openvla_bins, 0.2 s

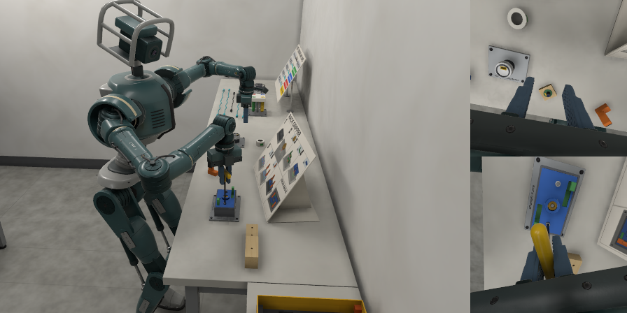R -35 83 1400, 0 89 45, 92 -18 36, 13. L 49 -177 1849, -2 89 45, -4 45 -89, 42. Base. Camera 851, 2 -89 -45

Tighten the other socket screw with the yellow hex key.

128 128 128 127 170 149 1 128 128 128 128 128 128 98 128 128 128
